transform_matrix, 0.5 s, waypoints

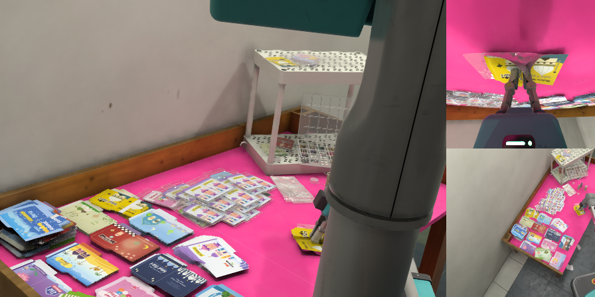R 855 -35 434, -1 32 -95, -100 0 1, 7. Camera -354 284 1154, 92 -6 -39, -3 -99 10
matrix: -0.005 -1.000 -0.007 0.855 -0.948 0.003 0.320 -0.035 -0.320 0.008 -0.948 0.434; gripper: 0.007

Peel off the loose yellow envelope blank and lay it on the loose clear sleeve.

matrix: -0.005 -1.000 -0.007 0.854 -0.952 0.003 0.305 -0.035 -0.305 0.008 -0.952 0.434; gripper: 0.020
